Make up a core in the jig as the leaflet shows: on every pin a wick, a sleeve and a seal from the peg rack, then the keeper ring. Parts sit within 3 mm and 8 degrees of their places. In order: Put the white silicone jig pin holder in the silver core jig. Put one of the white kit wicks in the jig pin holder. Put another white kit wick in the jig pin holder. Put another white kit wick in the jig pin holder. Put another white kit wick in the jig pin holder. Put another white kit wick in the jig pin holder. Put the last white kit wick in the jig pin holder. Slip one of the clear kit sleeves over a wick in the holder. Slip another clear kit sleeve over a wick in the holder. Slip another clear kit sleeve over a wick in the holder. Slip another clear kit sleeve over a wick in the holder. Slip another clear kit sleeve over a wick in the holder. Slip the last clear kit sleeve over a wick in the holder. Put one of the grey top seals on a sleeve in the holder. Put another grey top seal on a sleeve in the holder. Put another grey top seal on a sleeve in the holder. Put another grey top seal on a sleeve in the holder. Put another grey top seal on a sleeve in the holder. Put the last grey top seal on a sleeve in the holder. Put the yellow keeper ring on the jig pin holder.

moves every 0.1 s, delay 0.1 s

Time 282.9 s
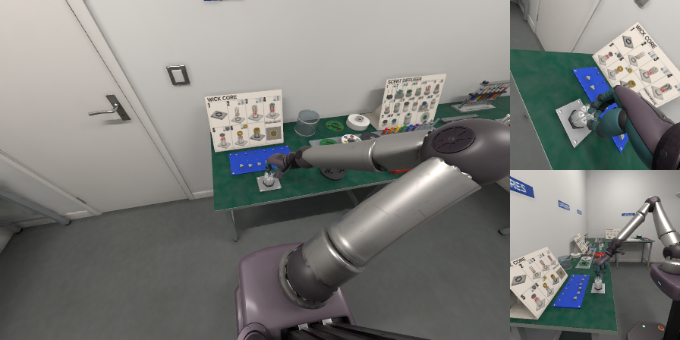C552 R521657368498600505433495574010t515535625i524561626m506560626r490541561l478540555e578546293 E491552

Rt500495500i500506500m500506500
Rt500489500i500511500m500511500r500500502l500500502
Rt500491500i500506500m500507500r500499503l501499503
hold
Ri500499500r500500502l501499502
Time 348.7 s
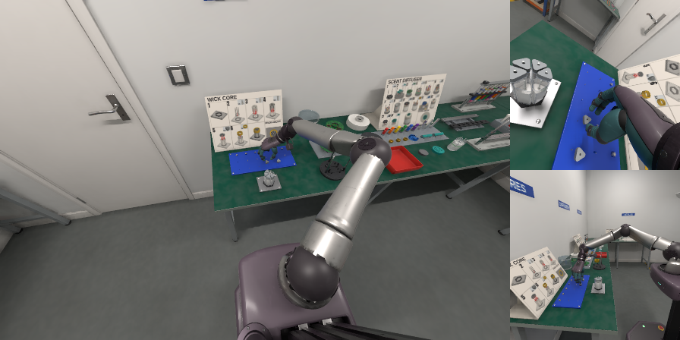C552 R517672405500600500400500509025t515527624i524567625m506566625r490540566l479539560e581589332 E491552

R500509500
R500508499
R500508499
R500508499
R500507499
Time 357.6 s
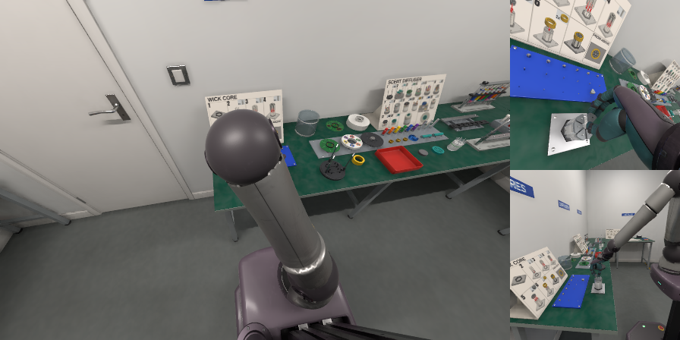C552 R519656376503600500534499594015t515531624i524561625m506561625r490542560l479540554e496540291 E491552

Rl500500501
Rt501503499r500500501
Rt501502500i500499500m500499500
R502499499500501499500r500499502l501500501
R502500500500502499500
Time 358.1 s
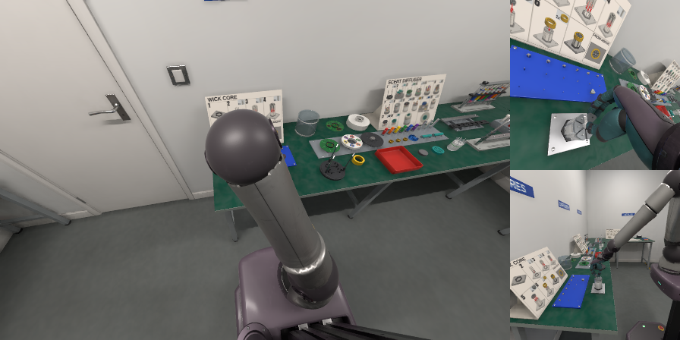C552 R519656376503600500535499594016t515530624i524561626m506561625r490541561l479540556e496541290 E491552

R501500500500503499500l500500501
R501501500500503499500t500502499i500499499m500500499r500500501l500500501
Rl500500502
Rt500501500r500500501
Rt500503499m500499500r500500501
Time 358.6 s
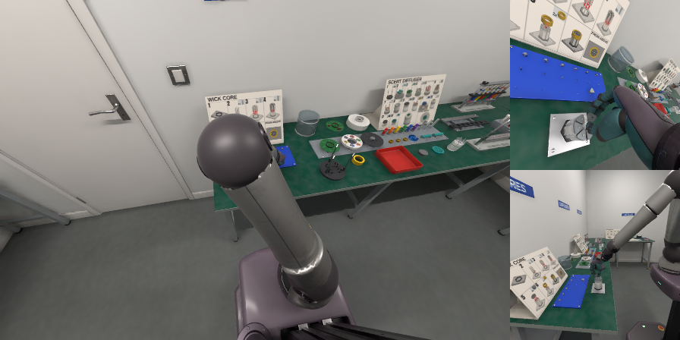C552 R519657376504600500537498593016t515530624i524561625m506561625r490541563l479540558e493542290 E491552

Rt500505499i499497499m500498500r499500500l500500499
Rr500500498l500500498
hold
Rt501504499l500500498
Rr500501499
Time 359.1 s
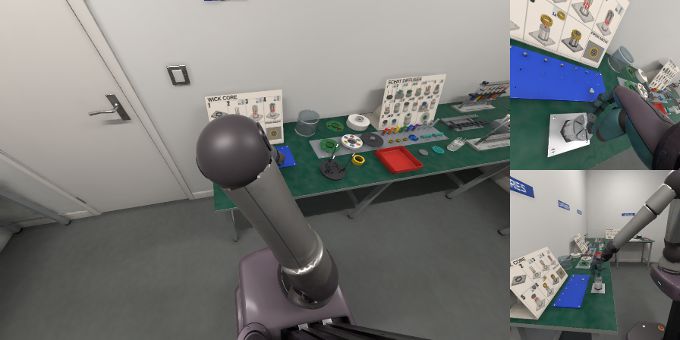C552 R519657376504600500538498593015t515531624i523561625m507561625r490541562l478540556e493542290 E491552

hold
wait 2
R501500500
R501501500
hold
R501502499
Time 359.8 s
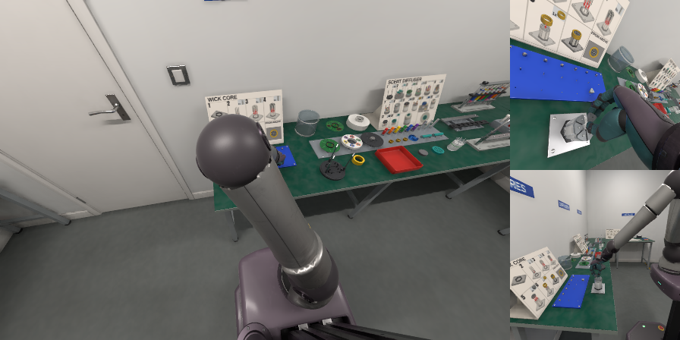C552 R519657376504600500538498593015t515531624i523561625m507561625r490541561l478540555e493542291 E491552

R501502499
R502502498
R502502499500501500500
R501502499
R501502498501501500500
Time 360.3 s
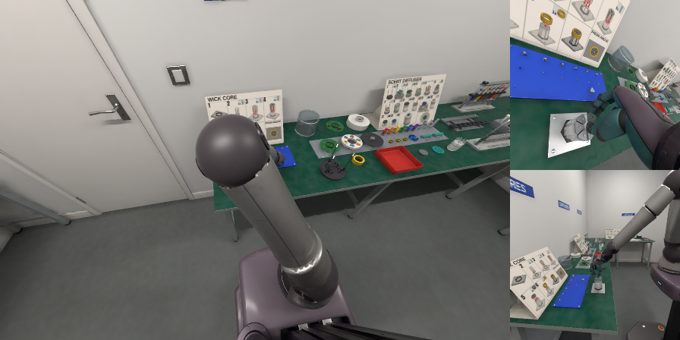C552 R519658376504600500538498592015t515531624i523561625m507561625r490541561l478540555e492543291 E491552

R501502498501501500500
R501501498
Ri500498500m499497499
hold
hold
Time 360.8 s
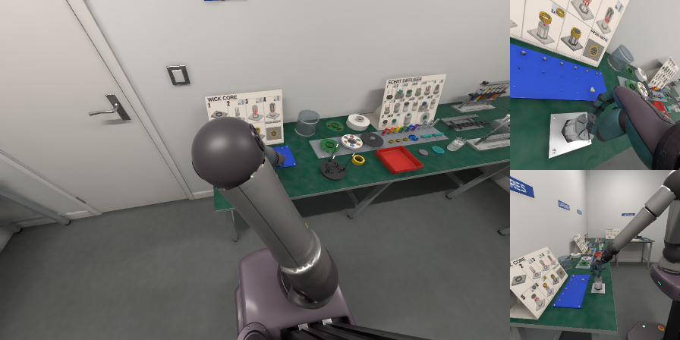C552 R519659376504600501539498592015t515531624i524561626m506561625r490541561l478540555e491544291 E491552

hold
Rt500502500i500499500m500499500
Rt500501500i500499500m501500500
Rt500498500i500502500m500502500
Rt500497500i500503500m500503500
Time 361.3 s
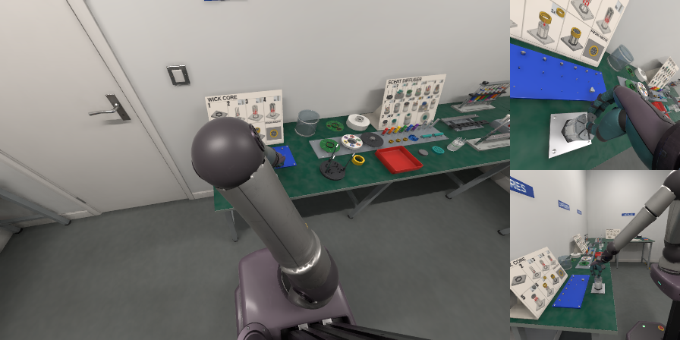C552 R519659376504600501539498592017t515530624i524562626m506562625r490541561l478540555e491544291 E491552

hold
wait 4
R501499499
R501497499
R501495499t500498500
R501494499
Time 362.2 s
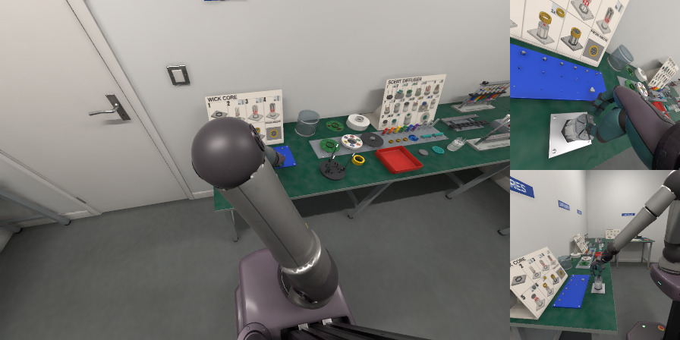C552 R519658376505600501539498592021t515528624i524564626m506564625r490541561l478540555e491543291 E491552

R501494500t500501500i500502500m500501500r500500502l500500502
R501494500i500501499l501499502
Rl501499503
Rm500501500r500500502l500500502
Rl500500502
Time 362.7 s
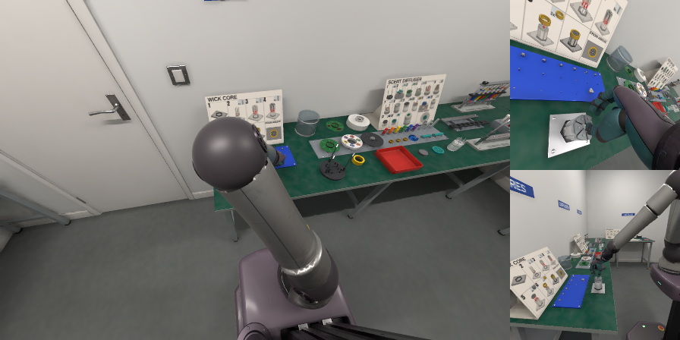C552 R519657376505600501539498592022t515528624i524565625m506565625r490541563l479539558e492543290 E491552

Rr500500502
Rr500499501
Rr500499501
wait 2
R502496502t500498500i500502500m500501500
R503494505500501500500
R507494515500505500500
R512496525500509501500
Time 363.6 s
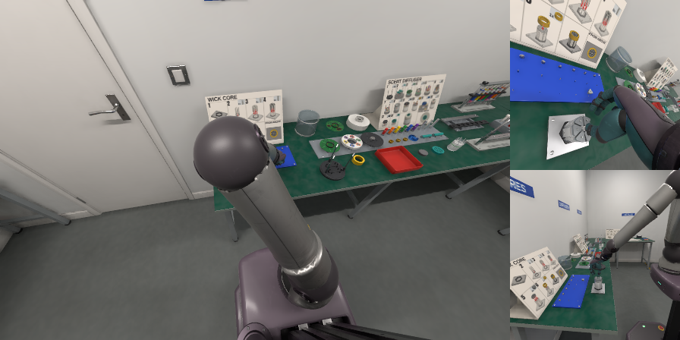C552 R520655378505600501540498592025t515527624i524567625m506566625r490540566l479539559e492543290 E491552

R516499534500513501500
R519501540500516502500
R520505542500517502500
R520509542500517502500
R519518540500517502500
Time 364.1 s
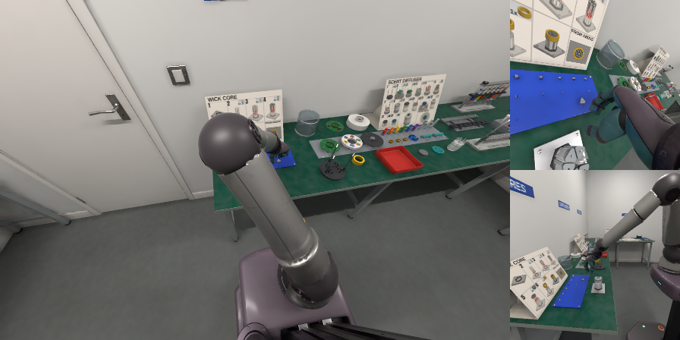C552 R527656393503600499558499581025t515527624i524567625m506566625r490540566l479539559e489550303 E491552

R518526537501517502500
R515533531501517501500
R512537525501517501500
R508535518501513501500
R506531511501509501500
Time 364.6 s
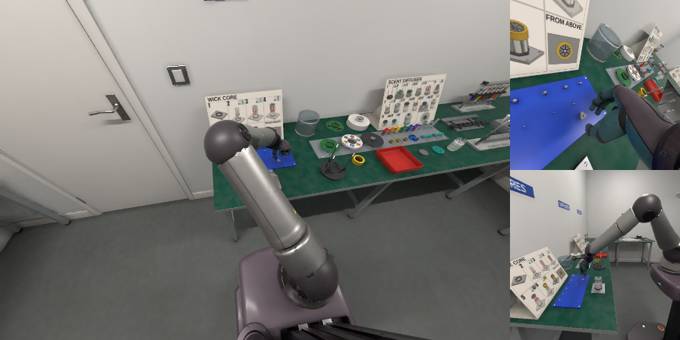C552 R532669405501600500575500566025t515527624i524567625m506566625r490540566l479539559e485566318 E491552

R504525506
R503519502
R502512501
R501508500
hold
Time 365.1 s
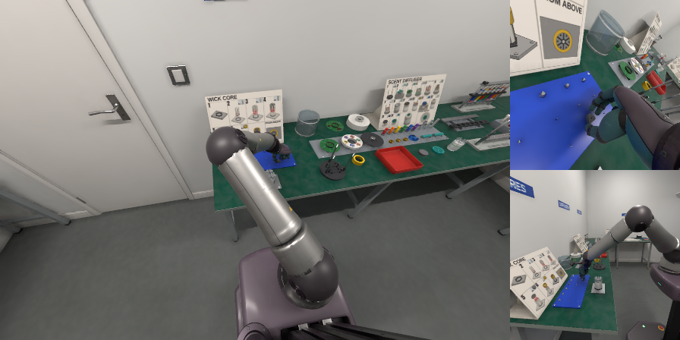C552 R533676407500600500577500563025t515527624i524567625m506566625r490540566l479539559e484572322 E491552

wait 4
R501500499
hold
hold
R501501498
R502502498
R502502498
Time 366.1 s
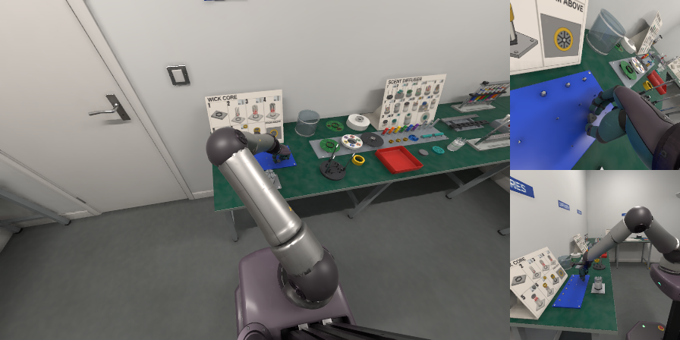C552 R533677407500600500577500563025t515527624i524567625m506566625r490540566l479539559e484572323 E491552

hold
hold
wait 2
Rt500505500i500496500m500496500
hold
Ri500496500
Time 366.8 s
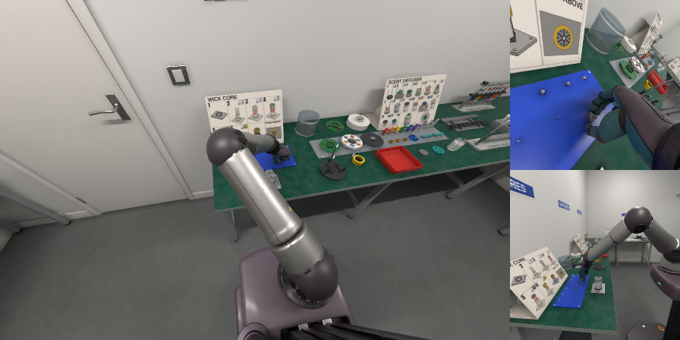C552 R533678407500600500577500563021t515529624i524565625m506564625r490540566l479539559e484573323 E491552

Ri499500500
Rt500504499i499499500m500497499r500500498l500501498
Rt500505499i500498500r500500497l500500497
Rt500503499i500498500
Rt500503499r500500497l500501498
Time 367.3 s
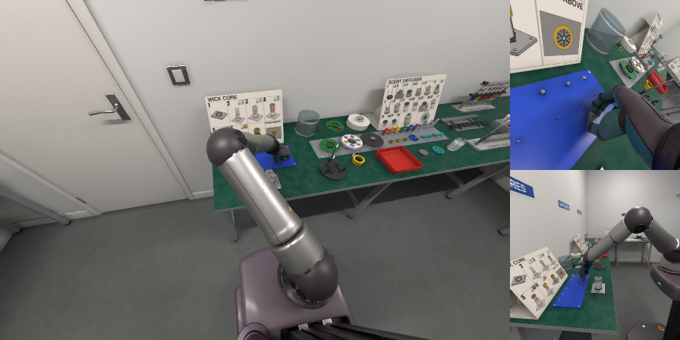C552 R533678407500600500577500563016t515532624i524563625m506562625r490540563l479539557e484573323 E491552

hold
Rr499501498
Ri500498499
hold
hold
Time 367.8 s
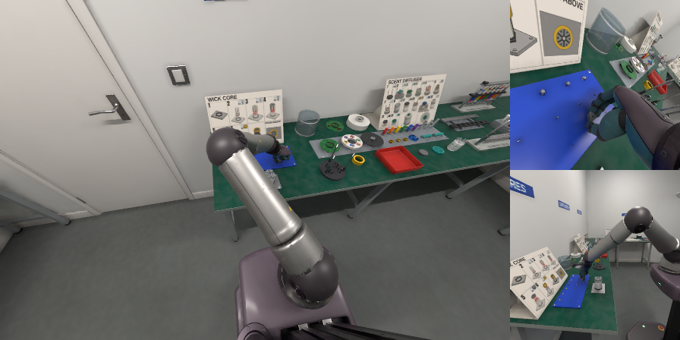C552 R533678407500600500577500563015t515532624i524563625m506562625r490541560l478540555e484573323 E491552

R501496499
R501491499
R500484497500503500500
R499479495500506500500
R496473490500509500500
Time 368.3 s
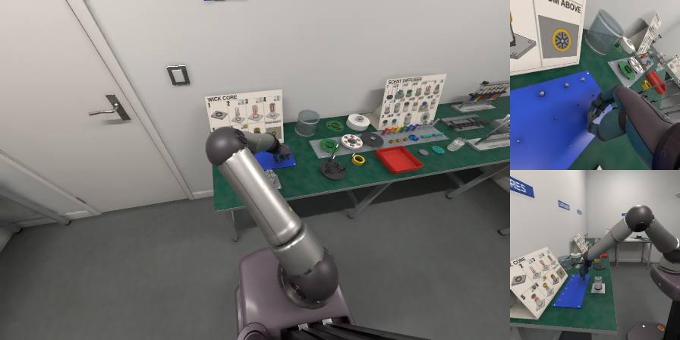C552 R533674406500600500579500561015t515532624i524563625m506562625r490541560l478540555e483571321 E491552

R493469484500511501500
R491466477500512501500
R490466471500513500500
R490467467500513500500
R490470465500513500500t500504499l501500499
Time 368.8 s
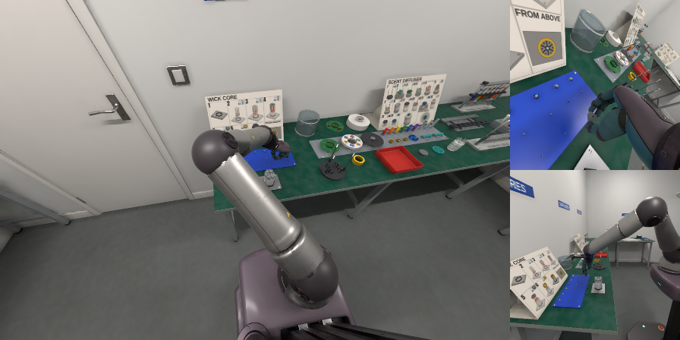C552 R529661397500600501588500548015t515532624i524563625m506562625r490541560l478540555e478565310 E491552

R491475465500513500500
R492482466499513500500
R492489466499513500500t501504499r500500499
R492494465500513501500
R492497464500513501500
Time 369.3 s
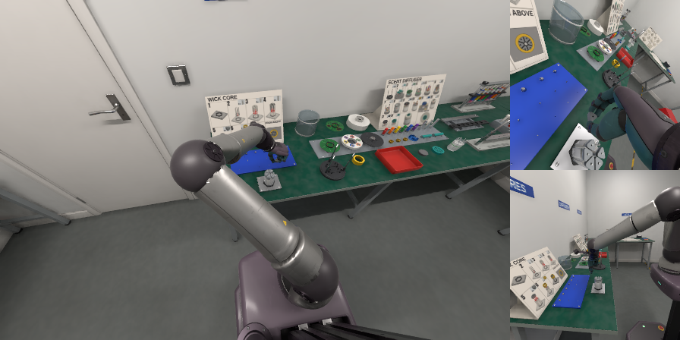C552 R525654384500600501595500531015t516532624i524563625m506562625r490541560l479541554e473562299 E491552

R491498465500512501500
R493500470500510500500
R495502476
R497504484500504500500
R499505491
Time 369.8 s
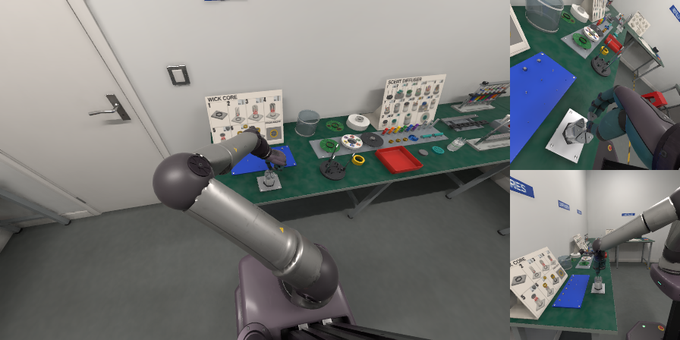C552 R520657376499600501598500521015t516532624i524563625m506562625r490541560l479540554e468564293 E491552

R500504496
R501503498
hold
R501501499
hold
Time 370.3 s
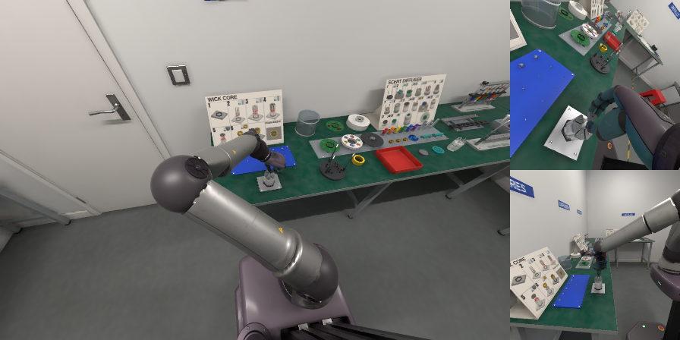C552 R519658375499600501598501520015t516532624i524563625m506562625r490541560l479540554e467564292 E491552

hold
R501500499
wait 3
R501501500
R500502500
R500503500
R501503499
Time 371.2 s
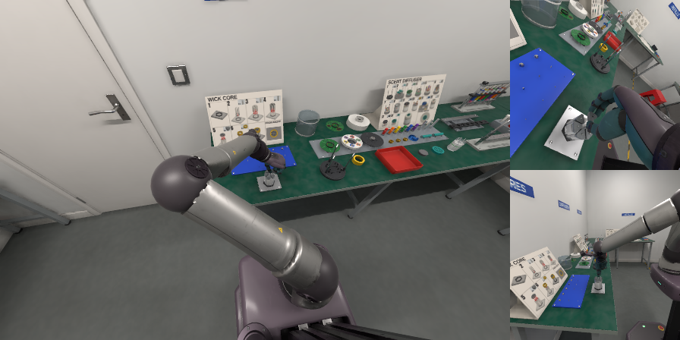C552 R519659375499600501598501520015t516532624i524563625m506562625r490541560l479540554e467565293 E491552

R501503499
R501503499
R501503499
hold
R501502499500499499500
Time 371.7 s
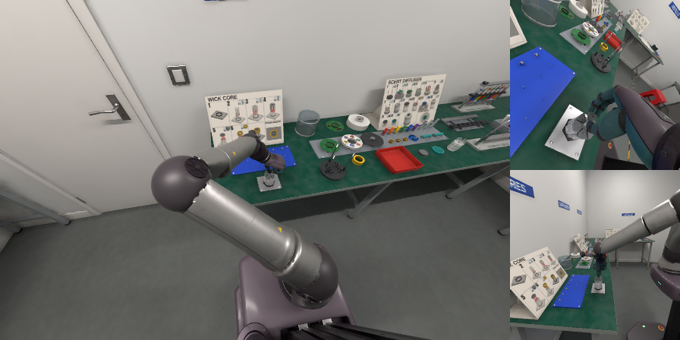C552 R519661375499600501598501520015t516532624i524563625m506562625r490541560l479540554e467565293 E491552

R501502499
R500502499501499498500
R500502499
hold
hold
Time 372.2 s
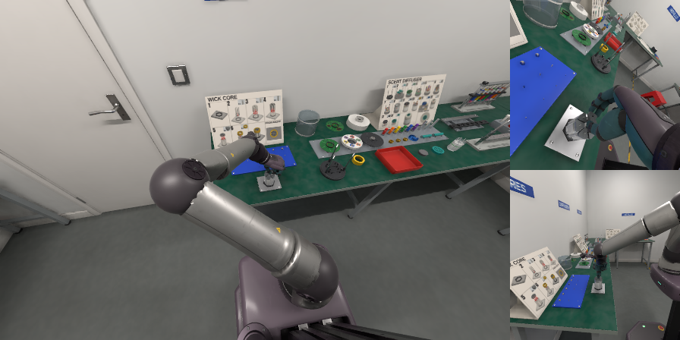C552 R519661375501600502598499521015t516532624i524563625m506562625r490541560l479540554e465567293 E491552

Rt499502500i499497500
hold
Rr500500501
hold
hold
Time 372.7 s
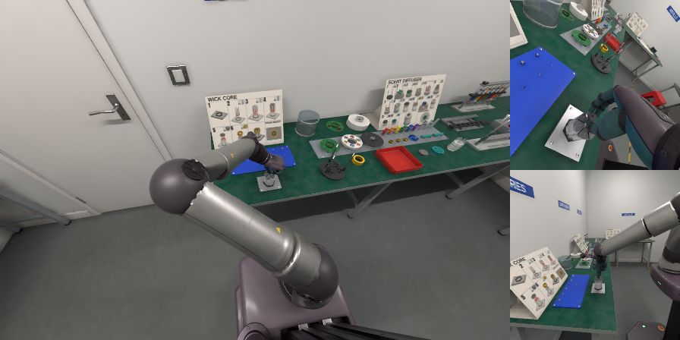C552 R519661375501600502598499521015t516532624i523563626m506562625r490541560l479540554e465567293 E491552

Rt500501500i500499500m500499500
R501499499t500499500i501500500m500499500r500500499
Rt500498500i500502500m500502500
R501497500t500497500i500502500m500503500
R501495500i499502500
R501492500
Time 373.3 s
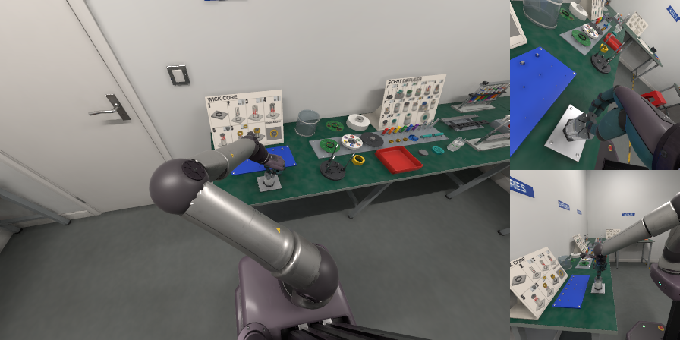C552 R519661375501600502598499521019t516531624i524565626m506564625r490541560l479540554e466566293 E491552

R501491499r500500501l500500501
R501492500t499499500r500500502l500499502
R501494500i501500500l500499504
R501496500r500500502l501499503
Rr500500502
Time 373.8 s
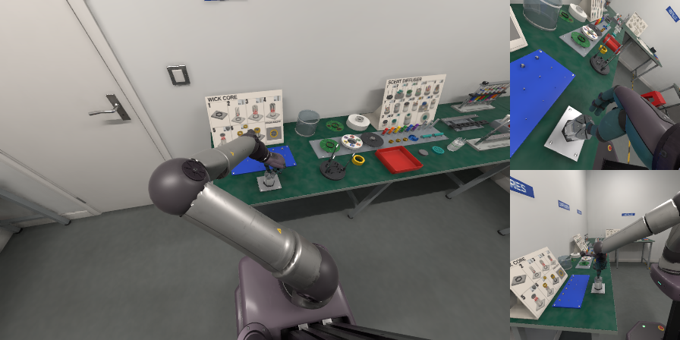C552 R519658375501600502598499521022t515529624i524566626m506565625r490541562l479539557e466565292 E491552

Rr500500502l500500502
Rr500500502
Rr500500502
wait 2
R499498498499499500500t500488500i500511499m500512500r500500501
R497496498499499501500t500479500i500520499m500521500
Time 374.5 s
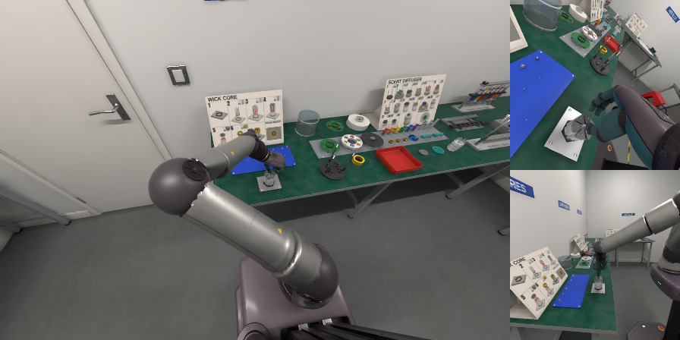C552 R519658375501600502598499521026t515526624i524568626m506568626r490541565l478539560e466565292 E491552

R494495498499498501500t500481500m500519500
R492496498499498501500i500510500
R492497498
R494498498
R497499499
